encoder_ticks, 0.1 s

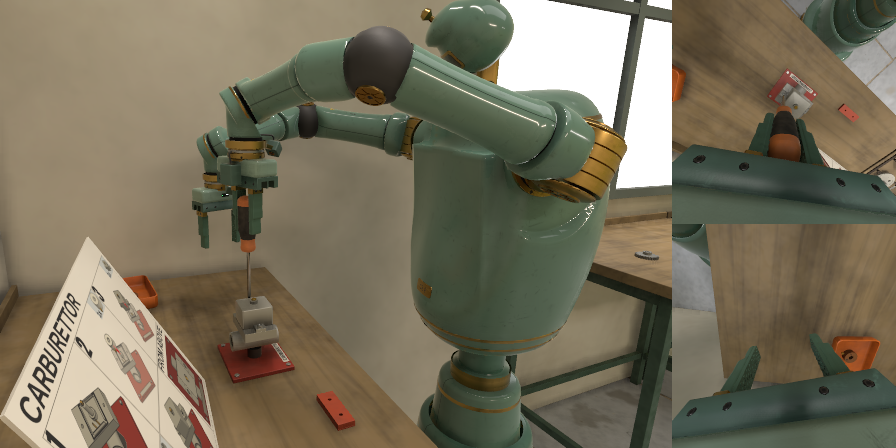R joints 106 41 -111 85 127 -92 129, 536 -260 158, 0 0 -100, 86 51 0, 70. L joints 119 0 -113 72 148 -92 126, 492 -30 245, 0 0 -100, -57 82 0, 29. Torso joints 369. Base. Camera 554 780 444, -26 -94 -23, -96 26 3
3258,2514,784,3017,3491,1005,3510,70,3403,2048,761,2871,3730,999,3480,29,369,0,0,2048

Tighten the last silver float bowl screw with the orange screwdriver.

3258,2514,784,3018,3491,1005,3511,70,3403,2048,761,2871,3730,998,3479,0,369,0,0,2048
